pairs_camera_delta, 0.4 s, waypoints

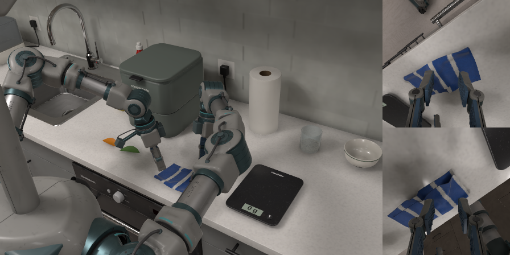R 45 102 1243, -8 95 29, 33 30 -90, 36. L -101 110 1242, 25 83 51, -30 -43 85, 36. Base. Camera 888, -7 -81 -58

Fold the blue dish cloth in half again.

R: position x=-21 y=+2 z=+19 rotation rx=+4.6 ry=-17.3 rz=-5.7 | L: position x=+13 y=+24 z=-16 rotation rx=+5.3 ry=-14.1 rz=-14.2 | base forward=+0 left=+0 turn_left=+0.0
